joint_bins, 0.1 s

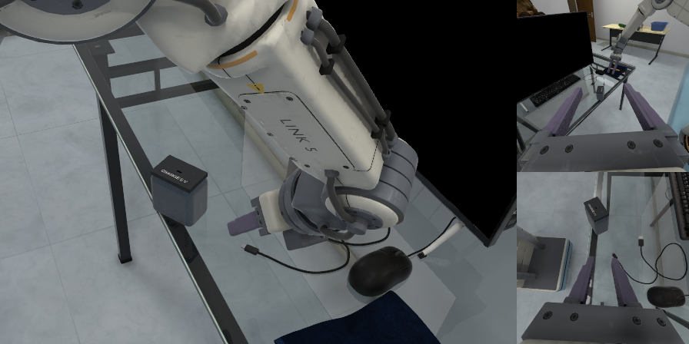R joints 8 56 86 44 58 53, 761 -107 122, -6 60 -79, 100 0 -8, 33. L joints 74 7 139 52 90 31, 505 271 386, 62 -71 -34, -74 -67 5, 80. Torso joints 730. Camera 529 -484 601, 39 64 -67, 88 -46 8

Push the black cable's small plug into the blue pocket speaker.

125 141 107 122 139 125 105 128 128 128 128 128 128 255 128
